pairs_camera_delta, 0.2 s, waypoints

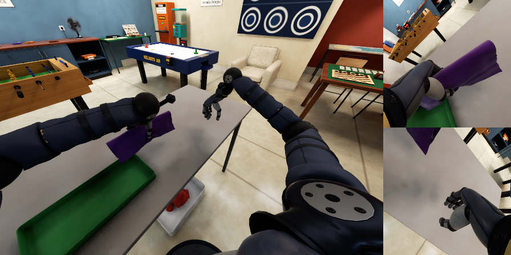R 110 -52 667, 21 81 55, -83 -16 54, 36, tips 15 21 124, 21 72 125, 4 72 125, -12 73 121, -28 75 109. L -194 26 548, -1 73 68, 73 47 -50, 14, tips 15 -27 125, 21 -56 125, 4 -56 126, -12 -67 122, -27 -67 109. Base. Camera 487, 0 -75 -66

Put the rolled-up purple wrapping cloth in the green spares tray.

R: position x=+0 y=+0 z=+0 rotation rx=+0.1 ry=+0.0 rz=+0.0 grip=+1 thumb thumb_x=+0 thumb_y=+0 thumb_z=+0 middle middle_x=+0 middle_y=+0 middle_z=+0 little little_x=+0 little_y=+0 little_z=+0 | L: position x=-29 y=+27 z=-30 rotation rx=-0.5 ry=-0.2 rz=-0.2 grip=-14 thumb thumb_x=+1 thumb_y=-3 thumb_z=+0 index index_x=+0 index_y=+2 index_z=-1 middle middle_x=+0 middle_y=+1 middle_z=+0 ring ring_x=+0 ring_y=+0 ring_z=+0 little little_x=-1 little_y=+1 little_z=+0 | base forward=+0 left=+0 turn_left=+0.0
